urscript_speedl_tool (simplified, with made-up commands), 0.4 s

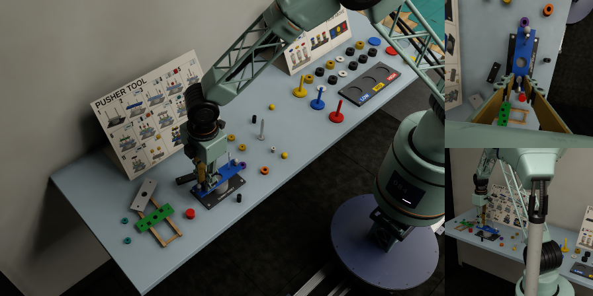R -56 1109 792, 0 100 0, 66 0 -75, 30. Base. Camera 1197, 0 77 64, 100 0 0

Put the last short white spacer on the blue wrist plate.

speedl(in_tool([0.017, 0.002, -0.161, 0.00, 0.00, 0.01]), a=5)
rq_move(212)
set_base([0.000, 0.000, 0.000])
